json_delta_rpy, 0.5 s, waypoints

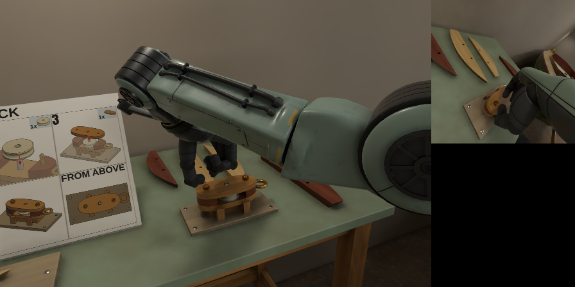R 638 -244 94, 0 0 -100, -36 -93 0, 8, tips 22 37 129, 24 76 131, 8 52 89, -13 48 79. Base. Camera 416 232 378, 36 -86 -36, -93 -36 -6

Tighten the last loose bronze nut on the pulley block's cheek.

{"arm": {"position": {"x": -4.4, "y": 1.7, "z": 53.0}, "rotation": {"roll": 0.0, "pitch": 0.0, "yaw": 10.2}, "grip": 0.24, "thumb": {"thumb_x": -0.1, "thumb_y": -14.6, "thumb_z": 1.2}, "index": {"index_x": -1.6, "index_y": 14.0, "index_z": -0.2}, "middle": {"middle_x": -0.3, "middle_y": 0.1, "middle_z": -0.5}, "ring": {"ring_x": 0.0, "ring_y": -0.1, "ring_z": -0.3}}, "base": {"forward": 0.1, "left": 0.0, "turn_left": 0.0}}
